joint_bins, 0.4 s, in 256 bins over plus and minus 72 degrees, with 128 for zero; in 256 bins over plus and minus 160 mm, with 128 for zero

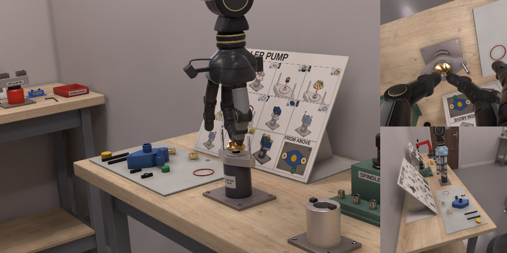R joints 65 65 49 83 127 -58 91, 686 -453 998, -1 1 -100, 6 100 1, 9, tips 0 -17 175, 30 94 176, 0 16 179, -30 103 173. Torso joints 679. Base. Camera 225 -1652 1334, 28 93 -24, 95 -31 -8

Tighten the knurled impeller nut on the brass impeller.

123 123 117 128 140 134 183 0 128 128 128 128 128 128 128 128 128 128 128 128 128 128 128 128
